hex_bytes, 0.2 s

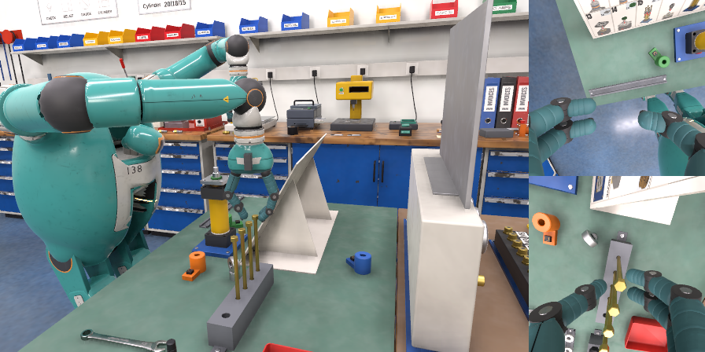R -34 277 728, 0 100 0, 100 0 -8, 22, tips 0 -20 145, 12 18 146, -12 19 147. L -82 151 1224, 0 100 0, -56 0 -83, 41, tips 0 30 129, 12 -28 130, -12 -28 130. Base. Camera 457, -1 26 96, 100 4 0

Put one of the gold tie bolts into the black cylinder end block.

8007FE811800800800D3C800800800800800800800800800800800800800800800AC3800800800800800800800800800800800800
